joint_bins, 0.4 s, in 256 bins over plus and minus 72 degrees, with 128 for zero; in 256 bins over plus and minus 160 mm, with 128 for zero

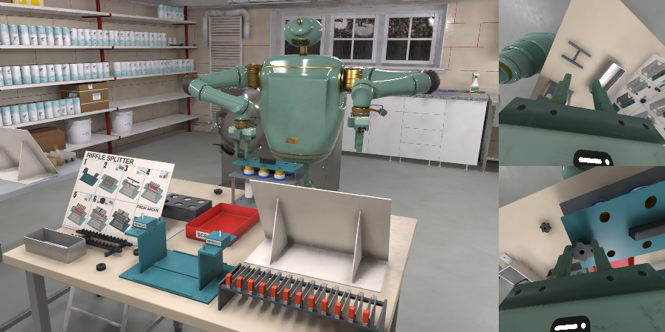R joints 86 44 -107 127 -133 91 -115, 326 -165 211, 0 0 -100, 12 99 0, 36. L joints 100 74 -104 126 121 -102 11, 342 325 298, 0 0 -100, 96 30 0, 40. Torso joints 504. Base. Camera 1939 570 663, -88 -38 -27, -40 92 1

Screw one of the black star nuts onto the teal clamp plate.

128 128 128 128 128 128 128 76 128 128 128 128 128 128 128 92 128 128 128 128
